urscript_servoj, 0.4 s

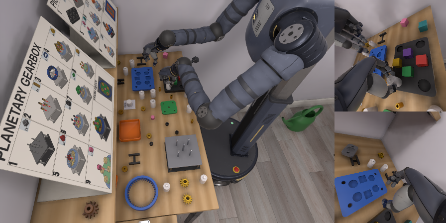R joints 24 4 -37 90 -18 -97 71, 549 -109 923, 0 0 -100, 77 -64 0, 40, tips 15 19 124, 24 74 126, 6 74 125, -10 40 66, -21 39 59. L joints 39 21 -80 96 20 -57 34, 442 -30 854, 2 9 -100, -71 70 5, 20, tips 15 -29 124, 24 -63 125, 6 -64 125, -10 -43 56, -22 -42 51. Torso joints 842. Base. Camera 399 740 1710, 3 -56 -83, -99 -10 3
servoj([0.4196, 0.0775, -0.6436, 1.5755, -0.3137, -1.6865, 1.2397]) # right
rq_move(148) # right
set_thumb([0.015, 0.019, 0.124]) # right
set_index([0.024, 0.074, 0.126]) # right
set_middle([0.006, 0.074, 0.125]) # right
set_ring([-0.010, 0.040, 0.066]) # right
set_little([-0.021, 0.039, 0.059]) # right
servoj([0.6859, 0.3707, -1.4049, 1.6690, 0.3547, -0.9922, 0.5945]) # left
rq_move(203) # left
set_thumb([0.015, -0.029, 0.124]) # left
set_index([0.024, -0.063, 0.125]) # left
set_middle([0.006, -0.064, 0.125]) # left
set_ring([-0.010, -0.043, 0.056]) # left
set_little([-0.022, -0.042, 0.051]) # left
set_torso([0.842])
set_base([0.000, 0.000, 0.0000])

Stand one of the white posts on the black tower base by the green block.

set_little([-0.021, 0.040, 0.059]) # right
servoj([0.6565, 0.4004, -1.4064, 1.6909, 0.2883, -0.9345, 0.6272]) # left
rq_move(243) # left
set_thumb([0.016, -0.045, 0.119]) # left
set_index([0.023, -0.057, 0.123]) # left
set_middle([0.006, -0.055, 0.121]) # left
set_base([0.000, 0.000, 0.0003])
